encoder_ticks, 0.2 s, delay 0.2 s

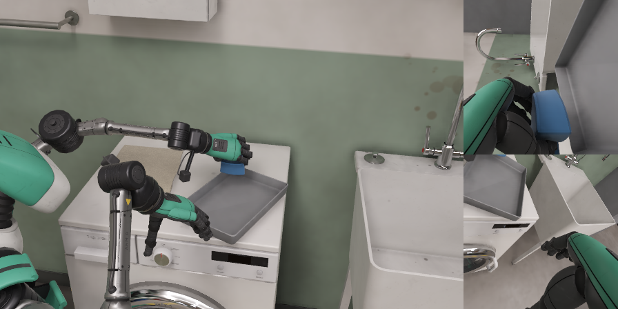R joints 141 78 -55 116 98 -111 39, 443 -320 162, 0 0 -100, 100 0 0, 96, tips 15 -12 123, 21 106 124, 4 106 125, -13 107 122, -28 104 102. L joints 148 3 -112 58 75 -48 6, 808 -36 96, 63 40 -66, -63 76 -14, 38, tips 15 -18 124, 21 -71 126, 4 -70 126, -12 -64 122, -28 -65 109. Torso joints 33. Camera 83 -991 788, 52 70 -49, 81 -58 3
3648,2940,1425,3372,3162,786,2490,96,15,-12,123,21,106,124,4,106,125,-13,107,122,-28,104,102,3734,2078,770,2708,2901,1506,2118,38,15,-18,124,21,-71,126,4,-70,126,-12,-64,122,-28,-65,109,33

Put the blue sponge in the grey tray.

3651,2936,1428,3368,3162,781,2490,96,15,-12,123,21,106,124,4,106,125,-13,107,122,-28,104,102,3737,2038,837,2793,2822,1435,2213,23,15,-22,125,21,-70,125,4,-68,125,-12,-64,122,-28,-66,109,32
